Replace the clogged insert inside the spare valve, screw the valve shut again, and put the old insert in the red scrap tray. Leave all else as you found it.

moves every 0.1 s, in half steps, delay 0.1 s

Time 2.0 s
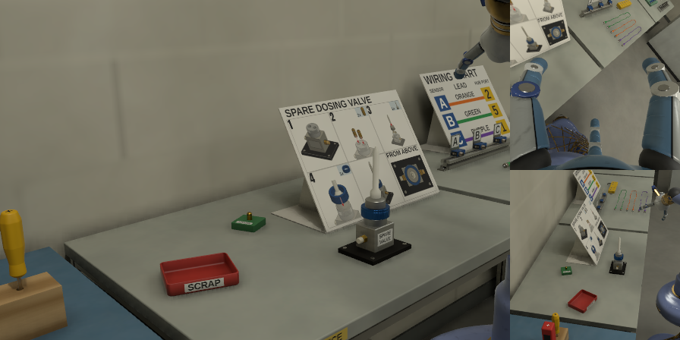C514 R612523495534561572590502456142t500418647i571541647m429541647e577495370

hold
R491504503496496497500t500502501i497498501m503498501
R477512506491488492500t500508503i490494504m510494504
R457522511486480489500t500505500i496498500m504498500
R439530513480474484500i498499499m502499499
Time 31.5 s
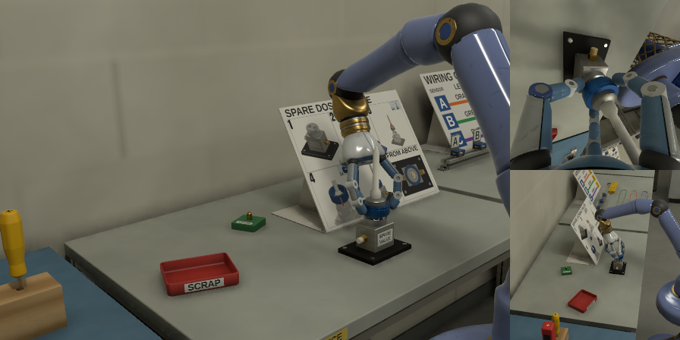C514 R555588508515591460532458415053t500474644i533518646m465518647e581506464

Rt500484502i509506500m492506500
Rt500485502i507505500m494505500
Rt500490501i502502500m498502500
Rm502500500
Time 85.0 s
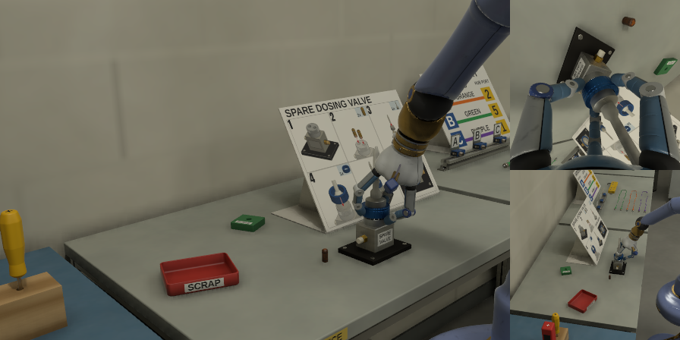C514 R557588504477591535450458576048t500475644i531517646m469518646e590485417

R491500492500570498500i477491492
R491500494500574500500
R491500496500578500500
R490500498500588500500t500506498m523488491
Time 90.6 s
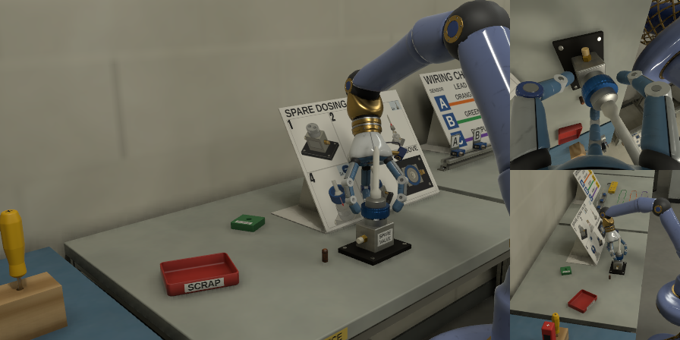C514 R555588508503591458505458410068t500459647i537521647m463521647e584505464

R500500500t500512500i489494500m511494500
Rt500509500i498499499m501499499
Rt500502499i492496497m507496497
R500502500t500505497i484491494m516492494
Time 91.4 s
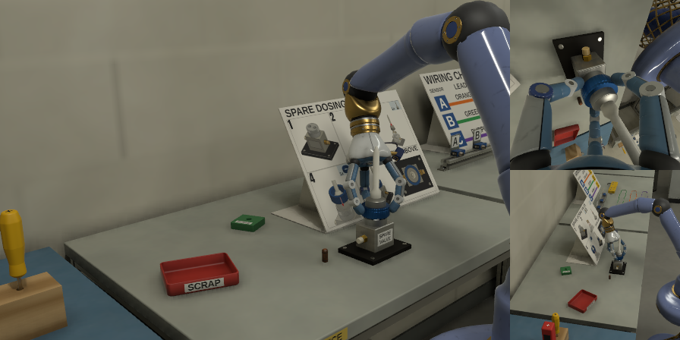C514 R555588508501590457502457410049t500473645i532516646m470517646e584505464

R513500498500600500500i477491492
R515500495500612500500t500510496
R514500492502612500500i477492492m521489492
R512500490502612498500
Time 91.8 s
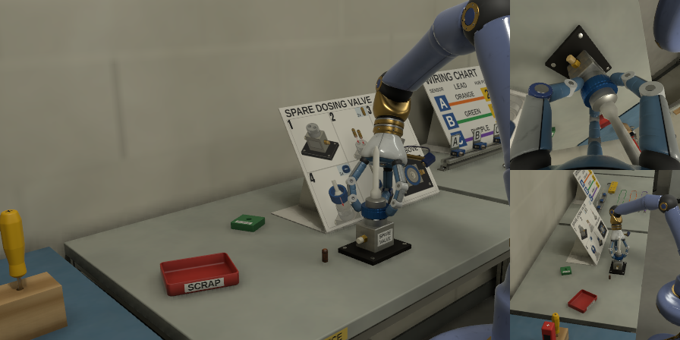C514 R556588508479591463454458422049t500473645i532516646m470516646e589499456

R508500487500612498500
R507500485500612500500
R505500483500612500500i477493493m522491492
R501500482498612498500
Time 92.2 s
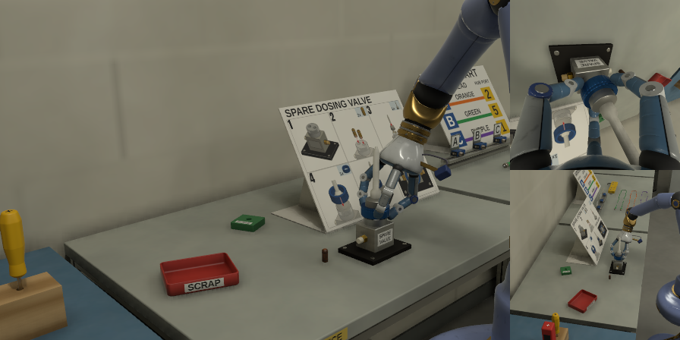C514 R558588506458591496410458490049t500473645i531516646m469516646e591490439

R499502484498608498500
R497502485500598500500t500508497
R494500487500588500500m523490492
R494500489498580498500
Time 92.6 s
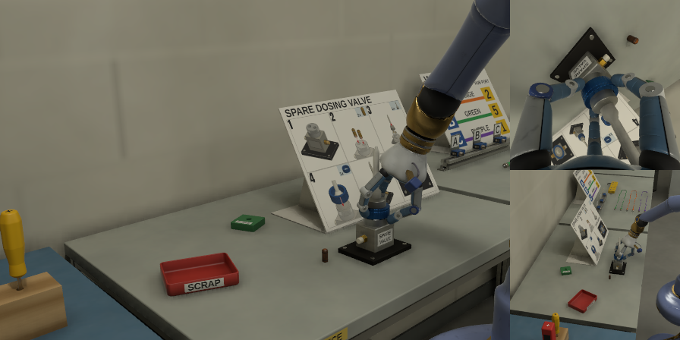C514 R557588504467590527429457556048t500475644i530518646m468517646e590485421

R494502491498572498500i478490492m524490492
R494502491500570500500
R493500493500570500500i477490492
R493500495498572500500i477491492
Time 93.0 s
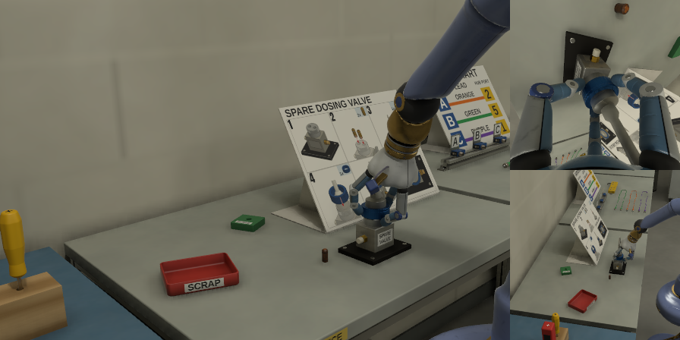C514 R556588503486590540470457585048t500475644i531518646m468518646e589485416

R491500496500578500500
R490500498500584498500
R490500500500596498500i476492492
R487500504502606500500
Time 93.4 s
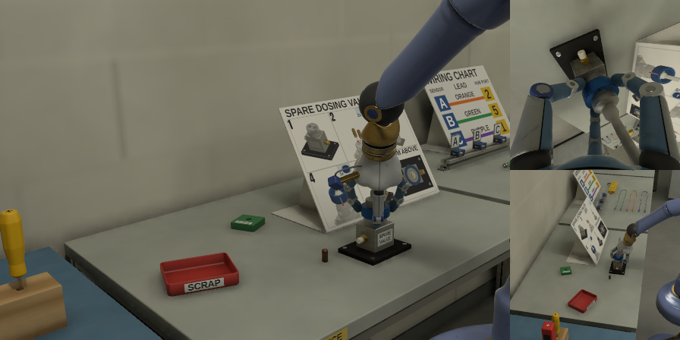C514 R554589503510591541520458588048t500475644i531517646m469518646e585485421

R489498506502612500500i476493492
R490498508500612500500i475493491
R492500511500614500500m524489491
R494500513500612498500i475494491e462542577
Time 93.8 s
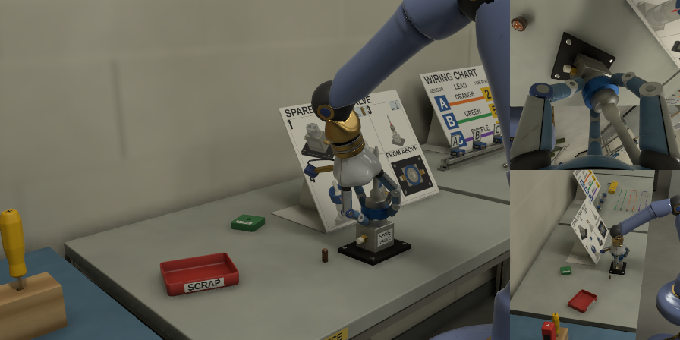C514 R553589504536591522578458547048t500475644i531517646m469517646e576491437

R498498514500612498500t500507497e473544572
R500498514500610500500m523490491e481540562
R504498513500610500500e490536555
R504498511500602500500t500507497e500530545
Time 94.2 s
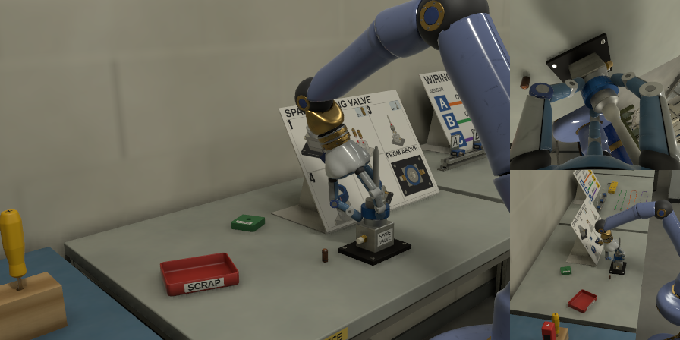C514 R553589506541591488587458474048t500475644i531517646m469517646e569500452

R504498509500582500500i475495492m525490491
R503498507500558500500t500506498m524491491
R502498502502528500500
R500498502502508500500
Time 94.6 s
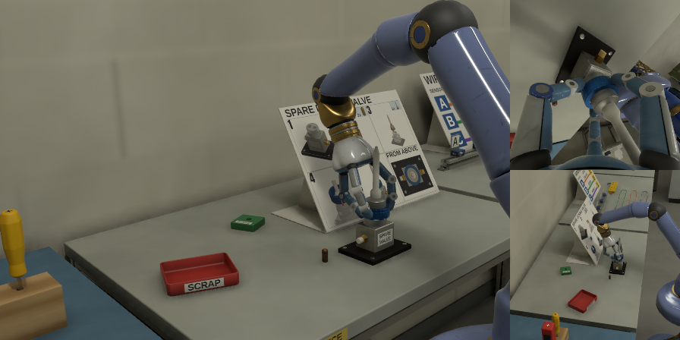C514 R554589508526590466555457428048t500475644i531517646m469517646e570505459

hold
hold
R498496500t500504498i484495495m516494495
R498496500500494500500t500501499i496499499m504499499
R496496499500482500500t500499500i500501500m499500500
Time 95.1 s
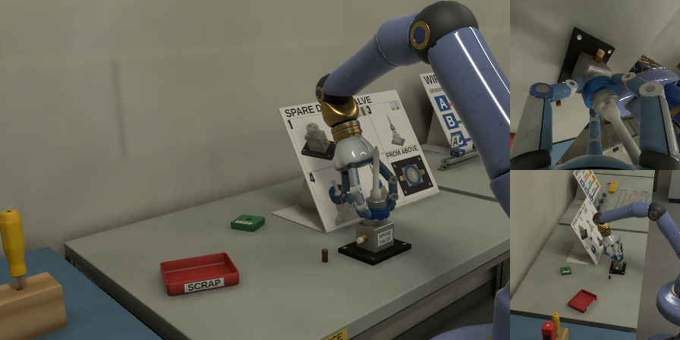C514 R554589508525591466552458426049t500474645i531517646m469517646e570505459

R494496497500462500500t500499500i501501500m499501500
R493498493502432500500t500498500i501501500m499501500
R492498488502404500500t500498500i501500500m498502500
R495498485500392500500t500490501i505503500m495505500
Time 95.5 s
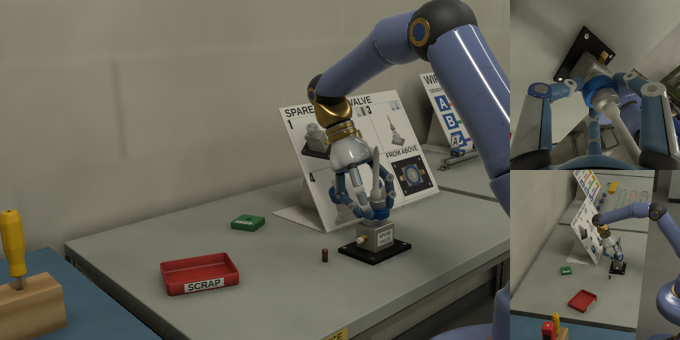C514 R553589507533591474571458444053t500473645i534519647m467517647e569503456

R497500485500390500500t500483502i511506500m490508500e520462445
R501500484500390500500t500482502i511507500m490507500e531458439
R503500484500390500500t500483502i506504500m494504500e537458431
R505500485500390500500t500492500i501501500m498501500e544460427
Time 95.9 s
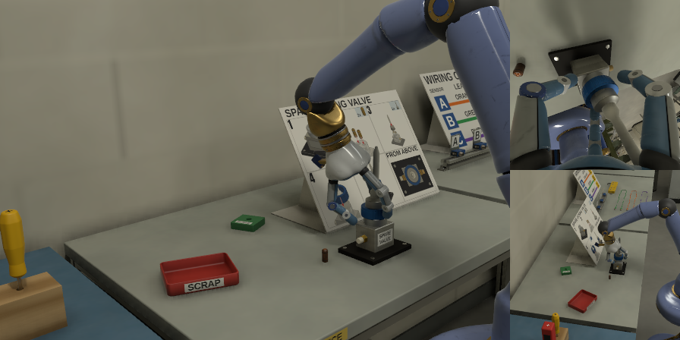C514 R553589505542591506590458513076t500458646i542524647m459524647e572495445

R508498487500390500500
R512498488500392500500
R514500490500394502500
R513500494500402502500
